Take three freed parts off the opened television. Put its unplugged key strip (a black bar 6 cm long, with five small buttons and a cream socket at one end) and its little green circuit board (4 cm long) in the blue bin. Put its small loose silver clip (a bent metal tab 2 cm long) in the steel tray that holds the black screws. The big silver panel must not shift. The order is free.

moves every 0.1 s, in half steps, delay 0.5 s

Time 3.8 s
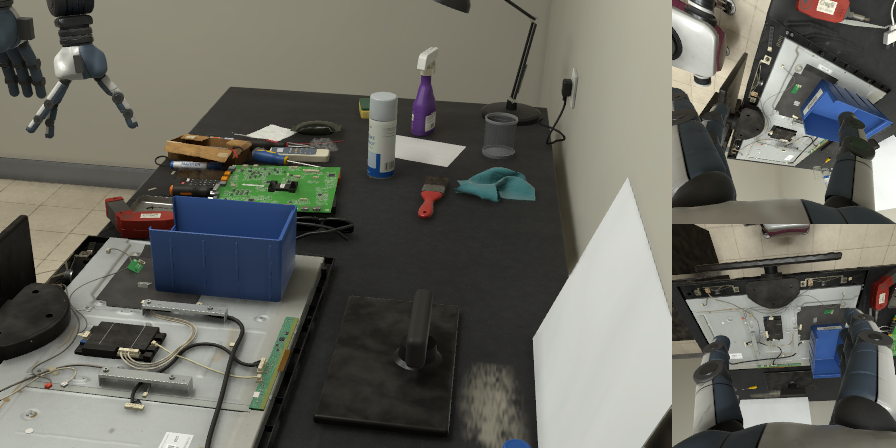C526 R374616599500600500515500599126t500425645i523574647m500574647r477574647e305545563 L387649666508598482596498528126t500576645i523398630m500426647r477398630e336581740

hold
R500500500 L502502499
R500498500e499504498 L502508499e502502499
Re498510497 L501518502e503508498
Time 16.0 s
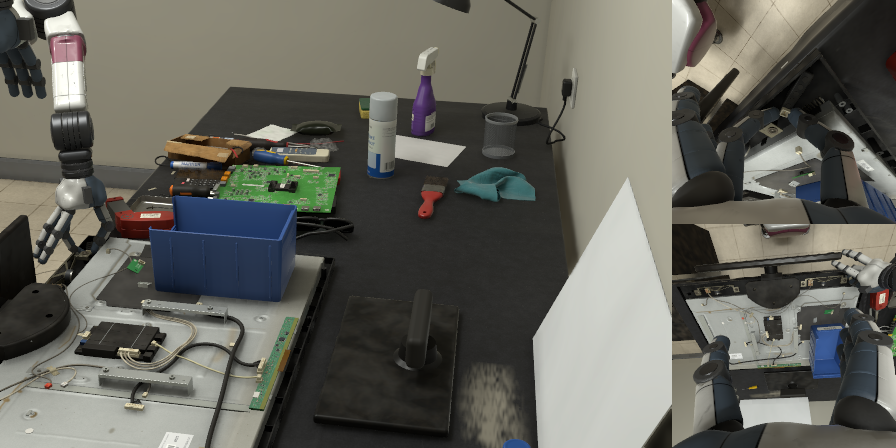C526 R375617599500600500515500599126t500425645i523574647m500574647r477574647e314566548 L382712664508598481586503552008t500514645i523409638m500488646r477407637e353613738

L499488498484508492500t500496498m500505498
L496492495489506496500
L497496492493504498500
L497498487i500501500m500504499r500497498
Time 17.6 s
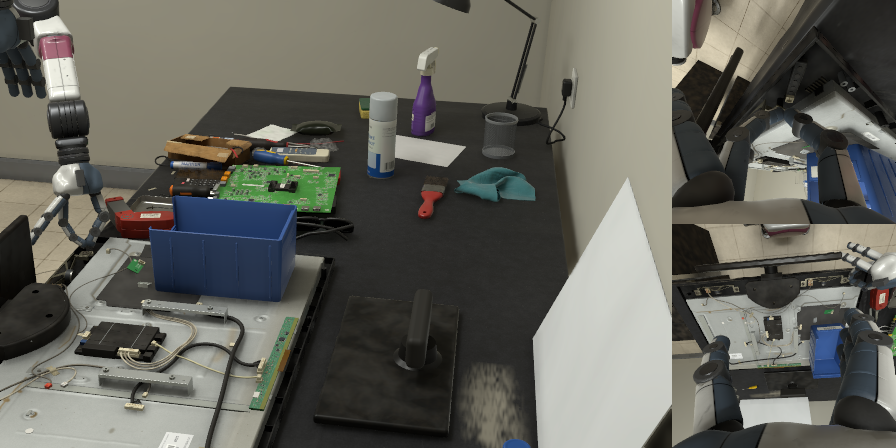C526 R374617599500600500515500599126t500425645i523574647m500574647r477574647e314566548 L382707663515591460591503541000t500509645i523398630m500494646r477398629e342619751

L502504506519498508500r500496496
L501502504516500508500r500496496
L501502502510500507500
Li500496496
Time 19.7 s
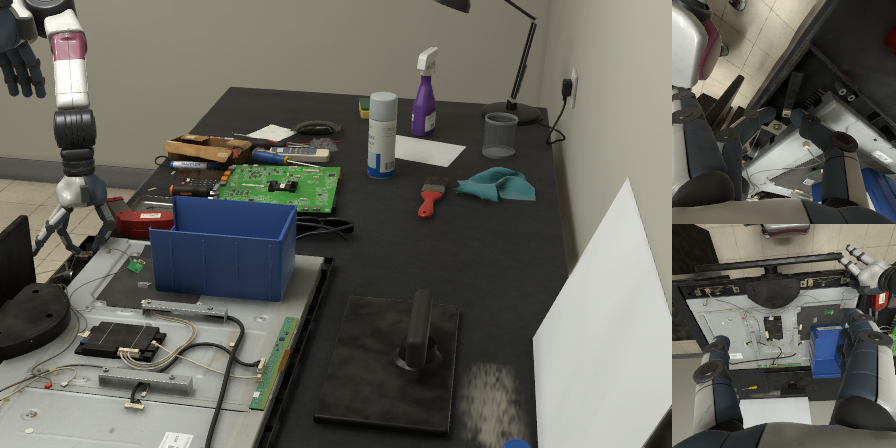C526 R374617599500600500515500599126t500425645i523574647m500574647r477574647e314566548 L382712663505598483592502539017t500517644i523401633m500483647r477397629e355611736

Lt500497499i500497497m500506497r500502502
Lt500495499i500499500m500507497r500505504
L500504503t500495498i500501501r500506505
L499504506498498501500i500502502r500506505
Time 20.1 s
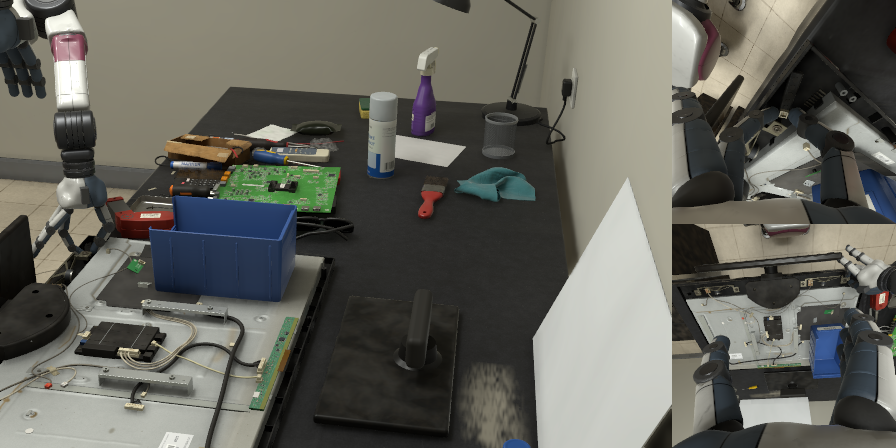C526 R374617599500600500515500599126t500425645i523574647m500574647r477574647e314566548 L382712663505598483592502539009t500514645i523402633m500487647r477397629e355612736

L499504508i500503503r500506505
L500502510500498500500t500497499r500507505
Li500502502r500507504
hold
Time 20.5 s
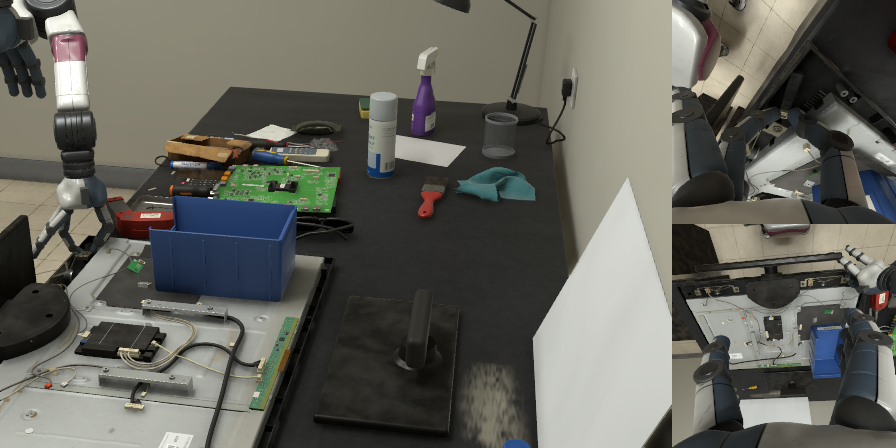C526 R374617599500600500515500599126t500425645i523574647m500574647r477574647e314566548 L382713663505598483592503539007t500513645i523402633m500489647r477400631e355612736

Lr500504503
hold
hold
L500500500500498500500t500498499m500503499r500501500
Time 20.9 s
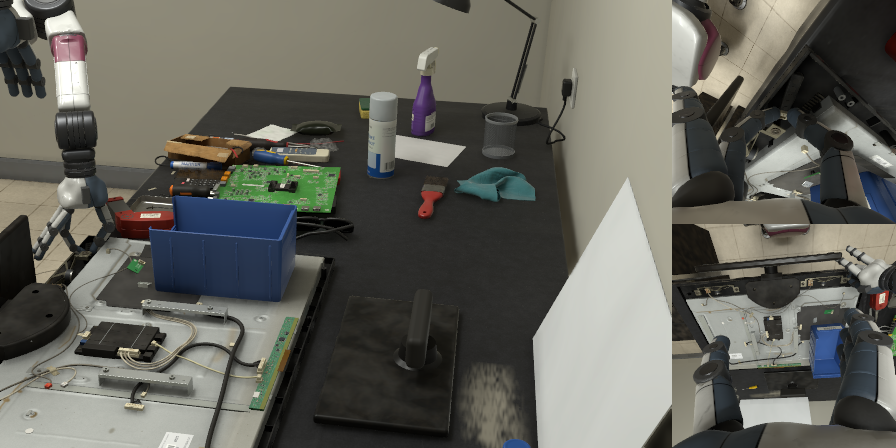C526 R374617599500600500515500599126t500425645i523574647m500574647r477574647e314566548 L382713664505598482592503540007t500513645i523406636m500489647r477408637e354612737

L500498497t500499500m500501500r500499499
L501496494500498500500t500502500m500498500
L500498493500498500500t500503500m500497500
L499498496500498500500t500503500m500497500
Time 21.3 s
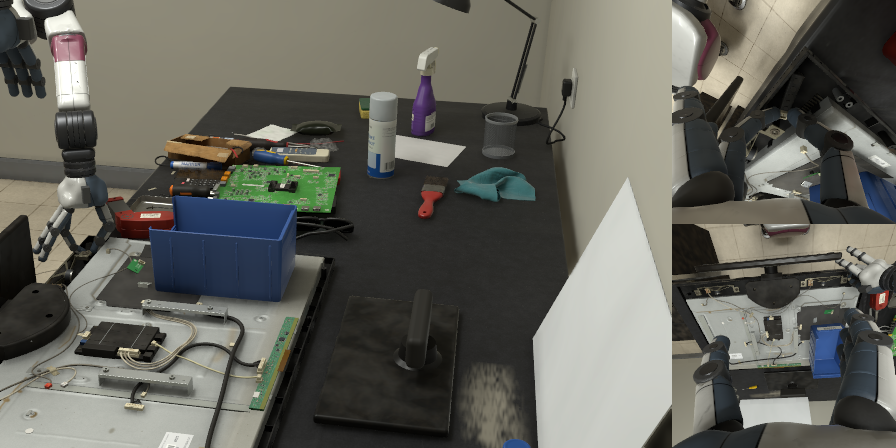C526 R374617599500600500515500599126t500425645i523574647m500574647r477574647e314566548 L382713664505598482592503540007t500513645i523406637m500489647r477413641e354612737

Lr500498499
Li500498499r500496497
Lt500501500r500497498
Lt500501500
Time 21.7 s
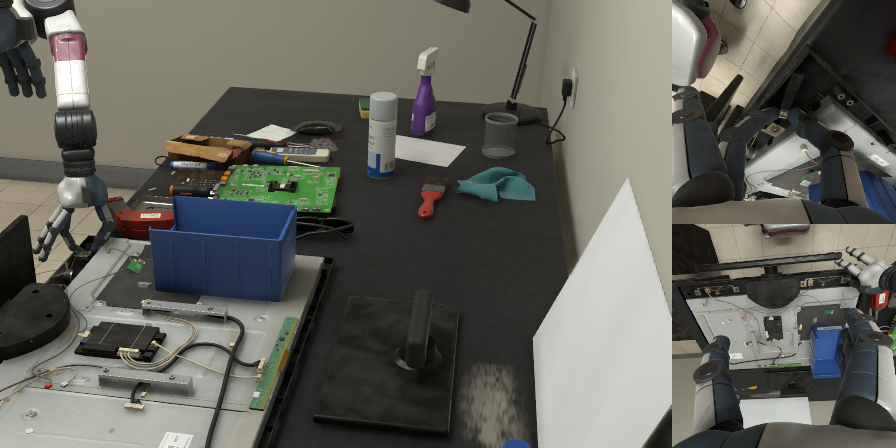C526 R374617599500600500515500599126t500425645i523574647m500574647r477574647e314566548 L382712663505598482591503541010t500515645i523406636m500487647r477412640e355612736

hold
hold
L502506499t500496500i500491493m500506499r500489492
L502512499
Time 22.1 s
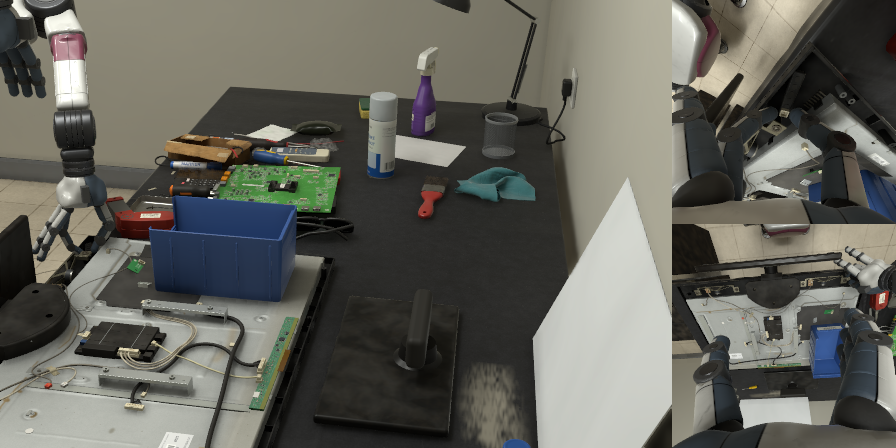C526 R374617599500600500515500599126t500425645i523574647m500574647r477574647e314566548 L382712663505598482591503542014t500516645i523405636m500485647r477409638e355612736

Lt500496501m500506500
Lt500501500m500503499
Lt500497499i500499499m500508497r500501500
Lt500494497i500503503m500512494r500505504
Li500507505m500512494r500506505
Lt500494497i500508506m500512495r500506505
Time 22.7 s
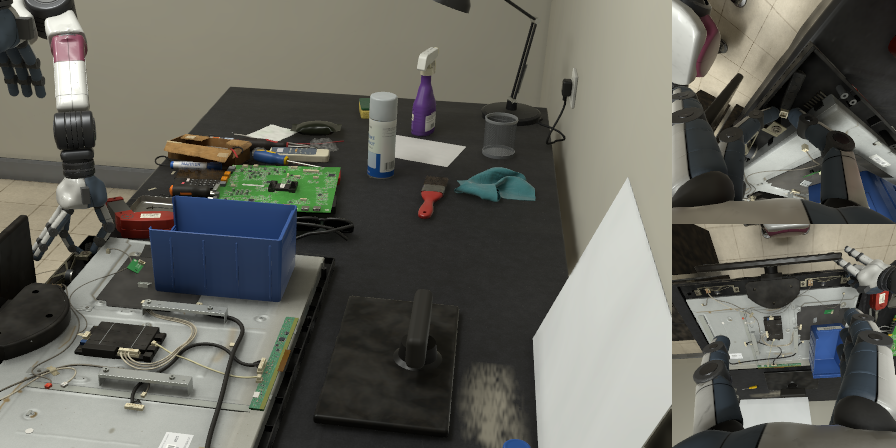C526 R374616599500600500515500599126t500425645i523574647m500574647r477574647e314566548 L382713663505598482591503542008t500513644i523401632m500488647r477399631e355612736

Li500506505r500506505
Li500507504r500507505
Li500507504r500507505
L501498502496500501500
L500492503490502497500i500507504r500505503
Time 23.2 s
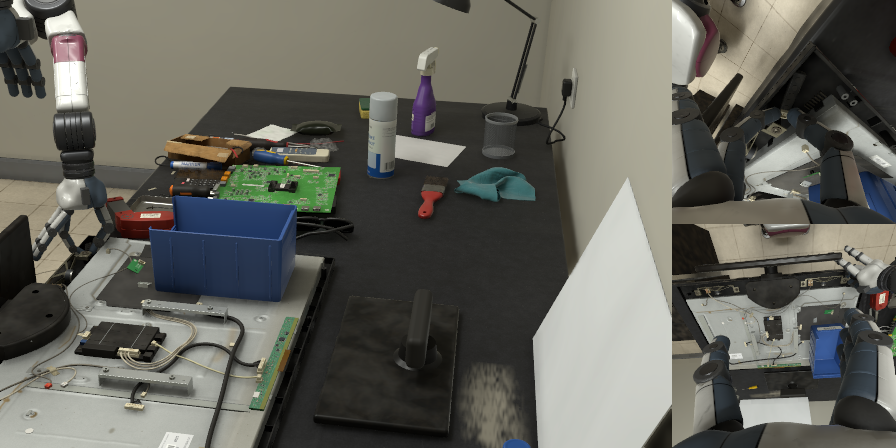C526 R374617599500600500515500599126t500425645i523574647m500574647r477574647e314566548 L382713663505598482591503542006t500512644i523405635m500489646r477403634e355612736

L499488506481504495500t500495498i500507504m500509496r500503502
L499486506474504492500t500498499i500505503m500505498r500501501
L498486504470504493500t500497499i500502501m500506498
L498486504468504494500t500496499m500507498r500498499
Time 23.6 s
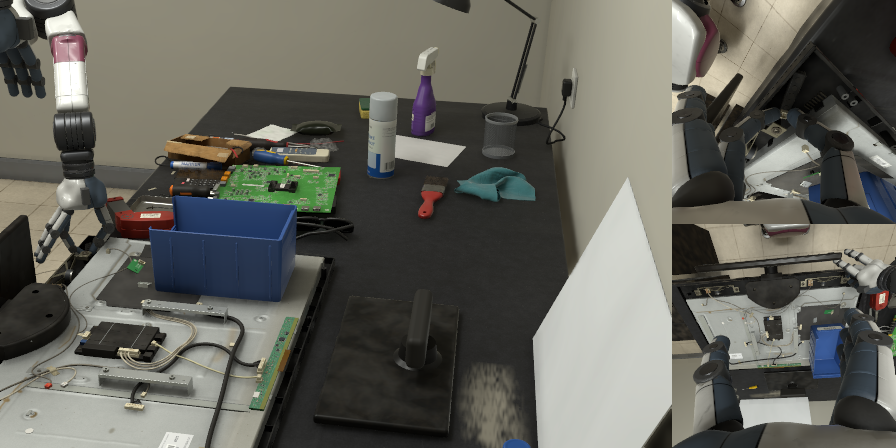C526 R374617599500600500515500599126t500425645i523574647m500574647r477574647e314566548 L382713663505598482591503542006t500512644i523413641m500489646r477410639e355612737

L498488501471504495500t500496499m500505498r500497498
L499490498475502494500t500497499i500499499m500504498r500497498
L500492493482502496500i500496498m500503499r500496497
L498496491489502499500i500494497r500496497
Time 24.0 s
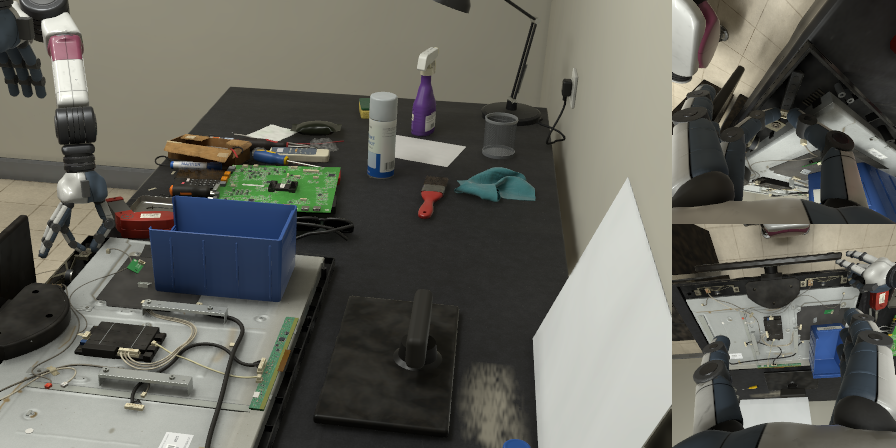C526 R374616599500600500515500599126t500425645i523574647m500574647r477574647e314566548 L382710664509594467592505539007t500513644i523419644m500489646r477413641e346618748

L497500490i500494497r500496497
L497502490501500502500m500505498
L498502491504500502500
L499504496506500501500
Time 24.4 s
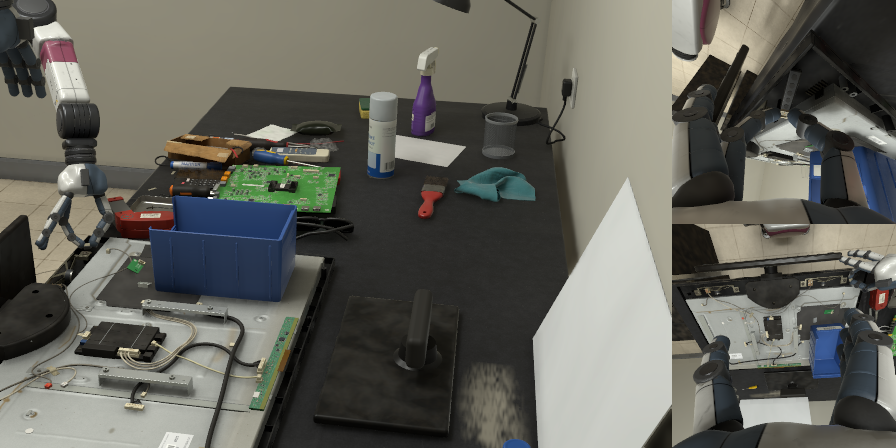C526 R374616599500600500515500599126t500425645i523574647m500574647r477574647e314566548 L382707663511585449593509535007t500513644i523419644m500489646r477411640e337626756

hold
hold
Li500499499m500504499
Lt500499500i500499500m500501500r500499499
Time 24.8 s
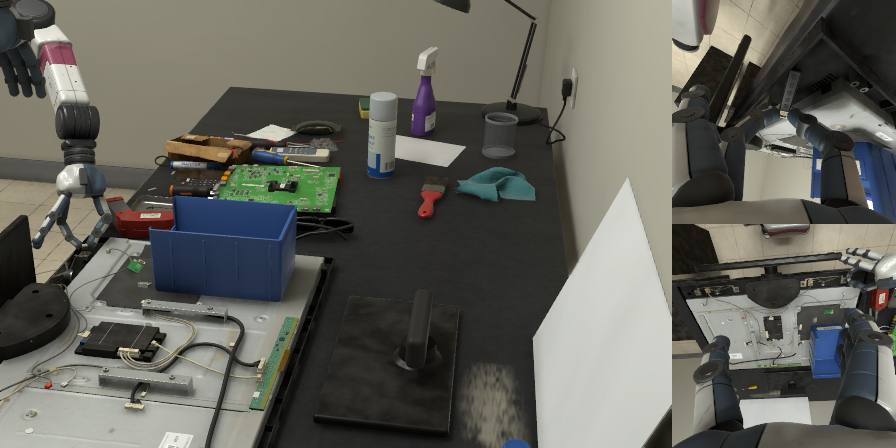C526 R374617599500600500515500599126t500425645i523574647m500574647r477574647e314566548 L381707661511584447593510535007t500513644i523413641m500488646r477410639e339625755

Lt500501500i500501500m500499500r500499500
Lt500502500i500501501m500498500
Lt500504500m500496500r500499499
Lt500505500m500495500
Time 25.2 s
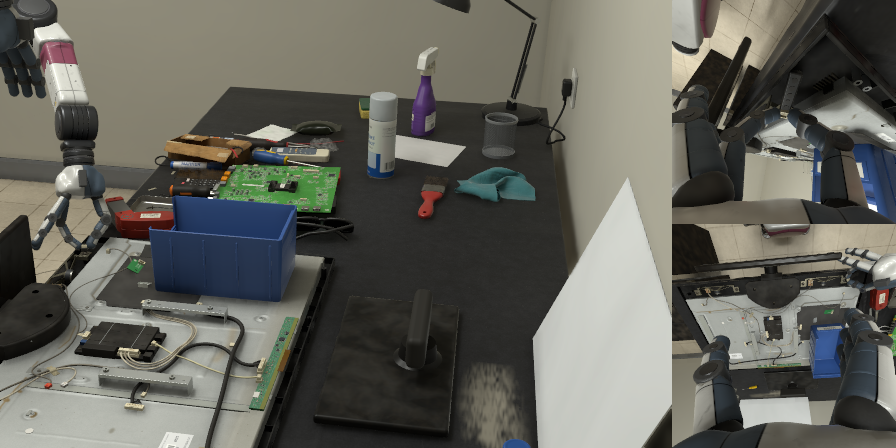C526 R374617599500600500515500599126t500425645i523574647m500574647r477574647e314566548 L381707661511585449593509535007t500513644i523413641m500489646r477409639e339624754

Lr500502501
Li500494496r500495497
Li500490492m500498500r500491493
Lt500501500i500490492r500489492
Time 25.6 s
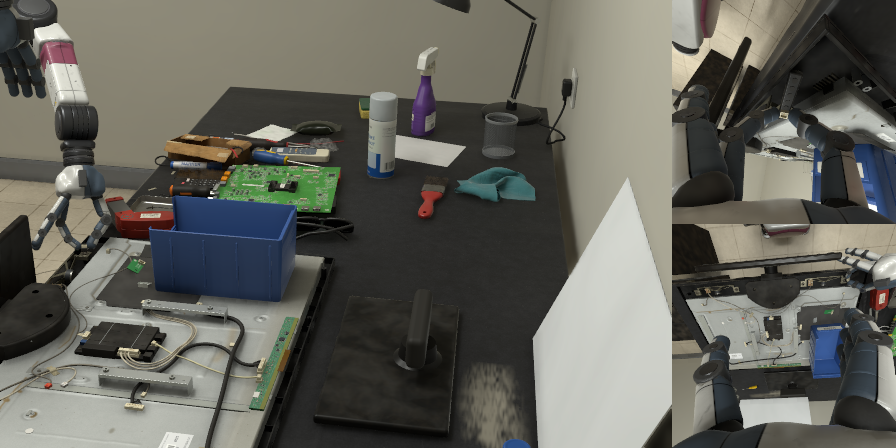C526 R374617599500600500515500599126t500425645i523574647m500574647r477574647e314566548 L381708661511585449593509535010t500515645i523413641m500487646r477410639e339624754

L501500502503500500500i500491492r500492494
L499504506510498503500i500493494r500495496
L499510508519498505500i500495496r500498498
L499514511526498508500
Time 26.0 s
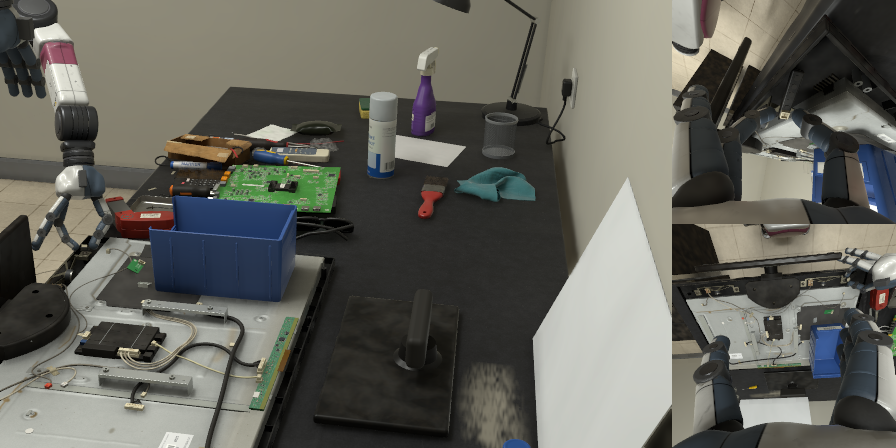C526 R374617599500600500515500599126t500425645i523574647m500574647r477574647e314566548 L381708661511585449593509535019t500519645i523410639m500483646r477408638e339624754

L500516513529496508500
L500514513526496508500r500497497
L499510511523498507500
L498508507
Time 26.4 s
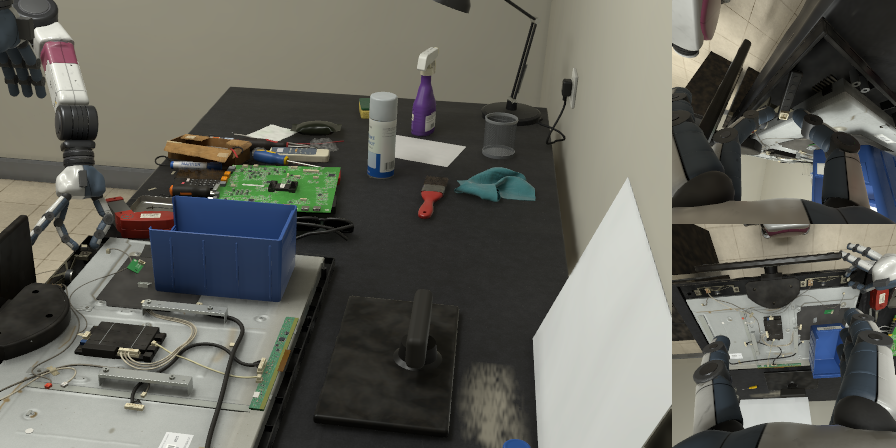C526 R374617599500600500515500599126t500425645i523574647m500574647r477574647e314566548 L381708662510588453593509536020t500520645i523400631m500482646r477399630e342622752

L497506502506500501500
Lm500495502
hold
Lt500497500m500499502r500497498
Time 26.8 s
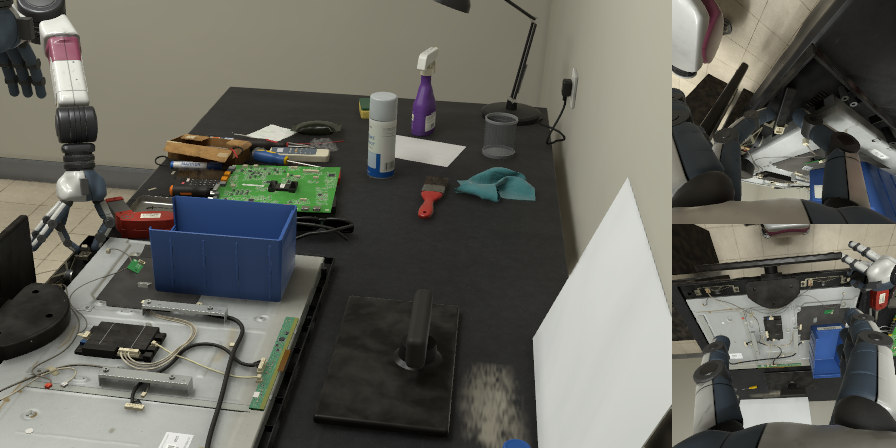C526 R374617599500600500515500599126t500425645i523574647m500574647r477574647e314566548 L381711665506595471592507539018t500520645i523398629m500484645r477400632e349615744

Lt500496501m500501502
Lt500496500m500502501
Lt500495500m500503501
Lt500498499m500501500
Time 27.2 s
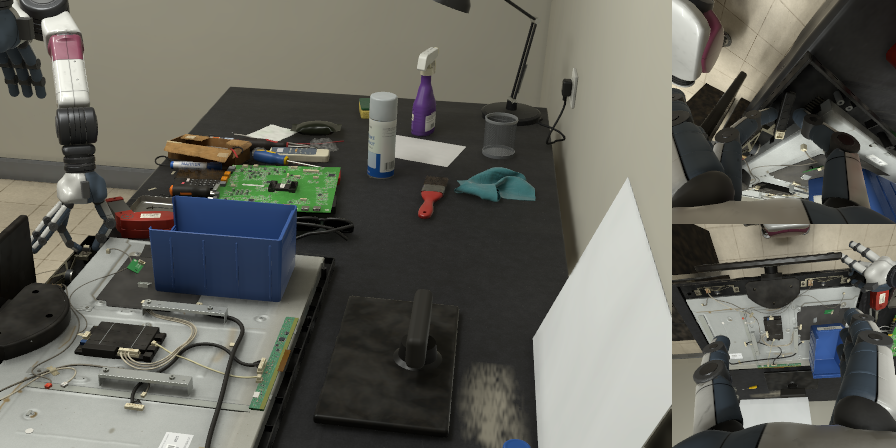C526 R374617599500600500515500599126t500425645i523574647m500574647r477574647e314566548 L381712665505597475591506540017t500520645i523398629m500485645r477400632e350614742

Lt500496498i500504503m500505498r500504503
Lt500496498i500506505r500506505
Lt500494498i500506505m500506498r500506505
Li500506505r500506505
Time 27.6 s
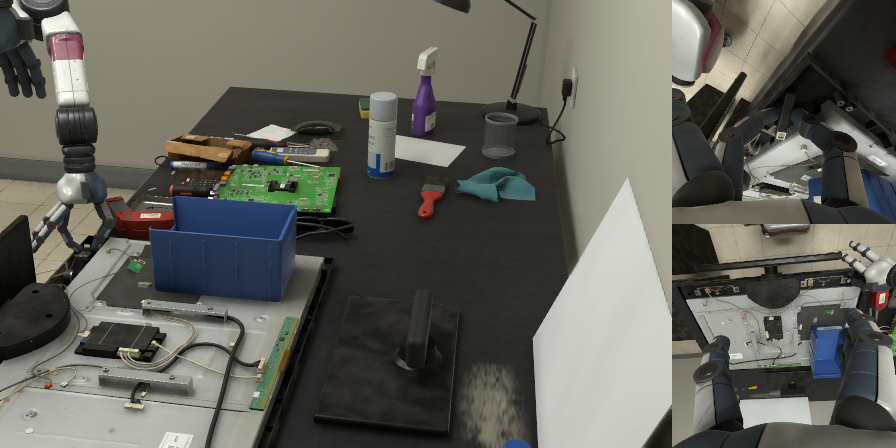C526 R374617599500600500515500599126t500425645i523574647m500574647r477574647e314566548 L381712665505597475591506540012t500517645i523398629m500488646r477398630e350614742

L500500500i500506505r500506505
L500494500i500507505r500507505
L500488500
L500482500t500497499i500503502m500504498r500502501
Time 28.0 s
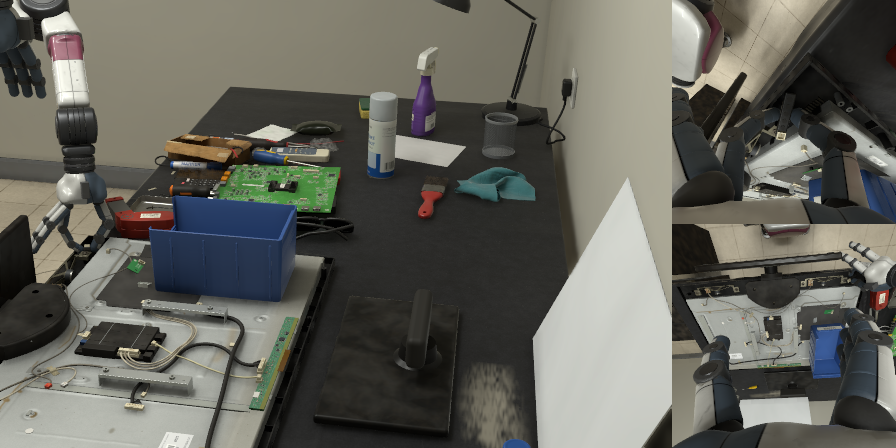C526 R374617599500600500515500599126t500425645i523574647m500574647r477574647e314566548 L381712665505597475591506540010t500516645i523402632m500489646r477402633e350614742

L500478500r500501500
L500474500m500505498
L502470499i500499499
L503460498
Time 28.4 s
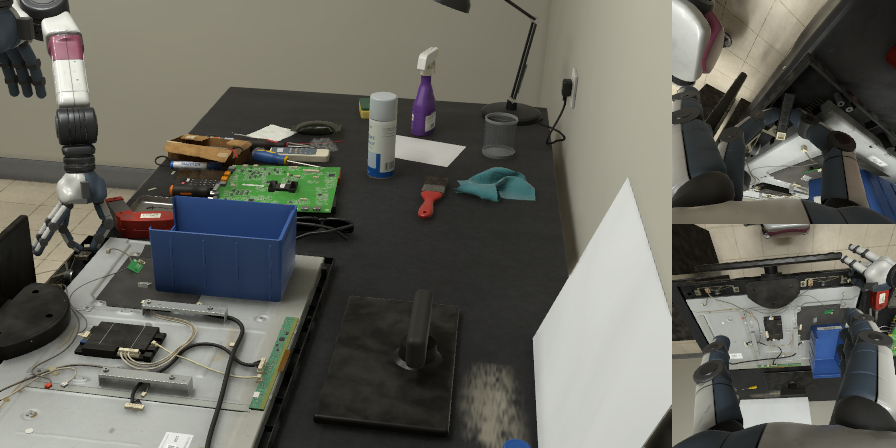C526 R374617599500600500515500599126t500425645i523574647m500574647r477574647e314566548 L381711666505597475591506540009t500515645i523409638m500488646r477409638e349614743

L506448495501506502500r500499499
L512446493504524499500
L520450490510540497500
L523452485512550496500
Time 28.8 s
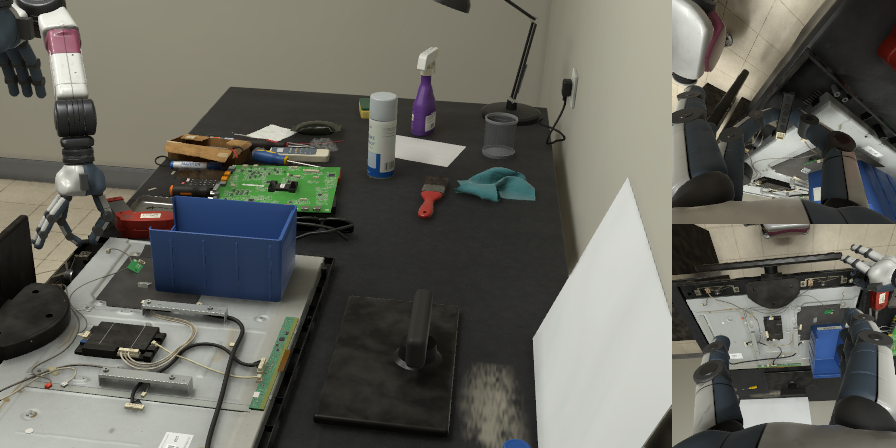C526 R374617599500600500515500599126t500425645i523574647m500574647r477574647e314566548 L381706666505597475592506540010t500515645i523410639m500488646r477411639e347612744

L527450482512554496500
L524448482513556497500
L524448482513556497500i500501501m500507497r500501501
L528452481512556496500i500503502m500508497r500502502
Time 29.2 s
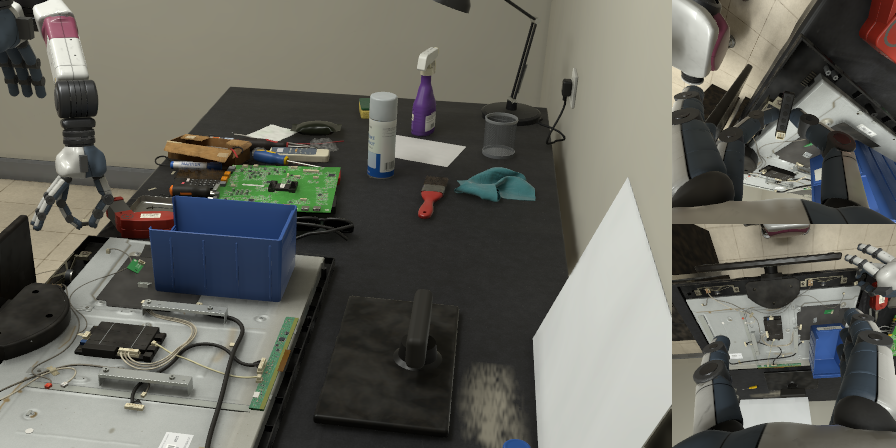C526 R374616599500600500515500599126t500425645i523574647m500574647r477574647e314566548 L382696664503597477596504529010t500515645i523410638m500488646r477410638e347608742

L533458480512556496500t500496499i500504502r500503502
L531466481509556495500r500504502
L529474482506556495500i500503502r500503502
L531480484506556495500r500502501
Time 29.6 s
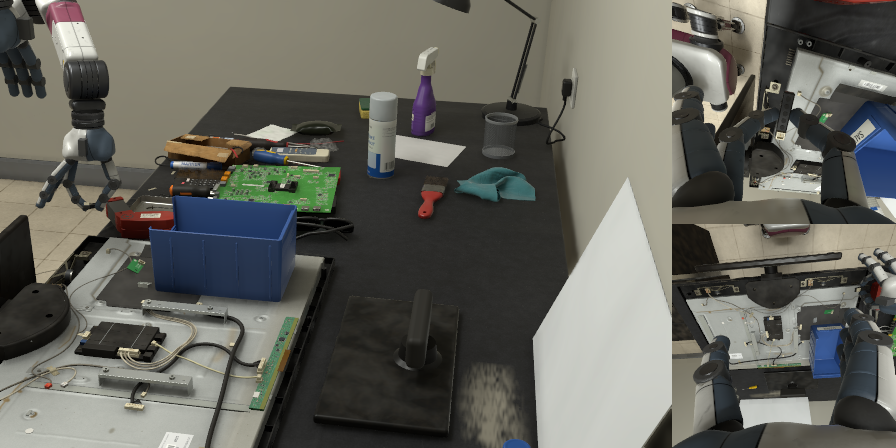C526 R374617599500600500515500599126t500425645i523574647m500574647r477574647e314566548 L388685661498599486599501489010t500515645i523409638m500488646r477410638e351602734

L532484483506556495500
L534488482505556496500
L534490482505556496500
L535490480504556495500
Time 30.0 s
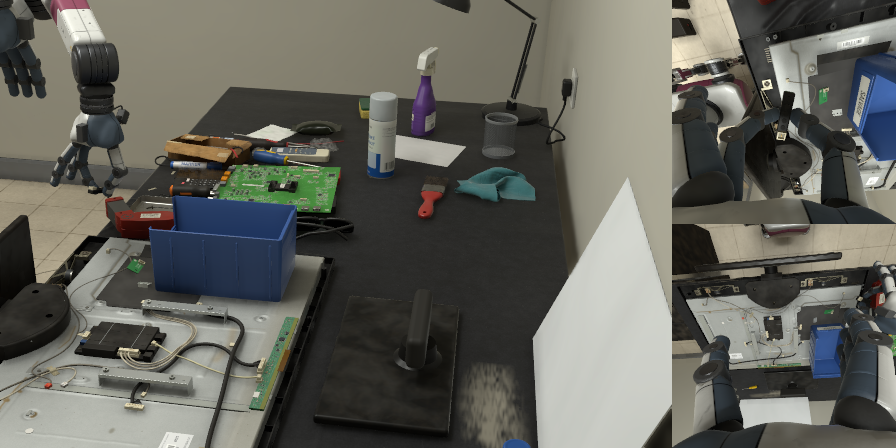C526 R374617599500600500515500599126t500425645i523574647m500574647r477574647e314566548 L394676657497600495586500450009t500515645i523413641m500489646r477414641e356600726

L535492480504556495500
L534492482505556496500
L534492482505556496500
L534492482504558495500
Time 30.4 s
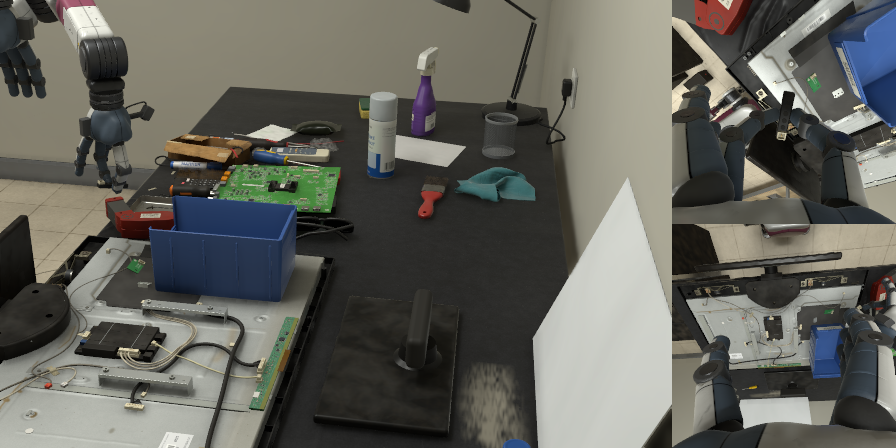C526 R374617599500600500515500599126t500425645i523574647m500574647r477574647e314566548 L401673654498600500558501419009t500515645i523415642m500489646r477415641e360600719

L534492482504558495500
L535494483504556495500
L536496485504556495500
L539498485502556493500
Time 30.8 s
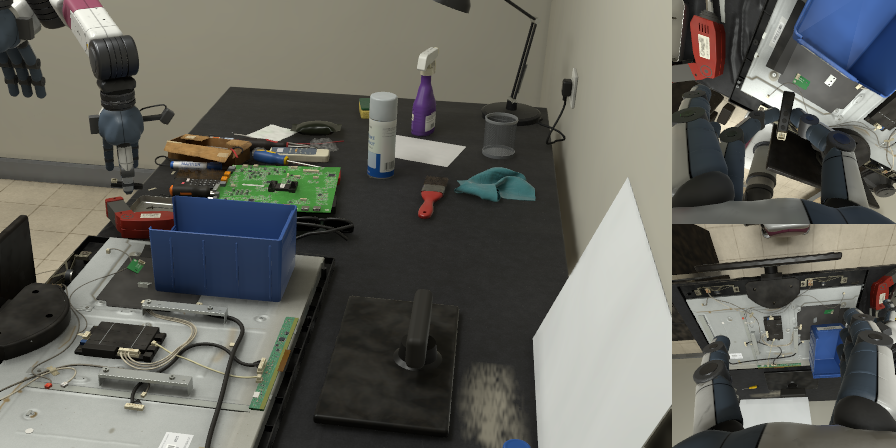C526 R374617599500600500515500599126t500425645i523574647m500574647r477574647e314566548 L408671650502600503520503402009t500515645i523415642m500489646r477415641e364602713

L542500483498556491500
L543502484497556492500
L545502486495556491500
L545502486495556491500
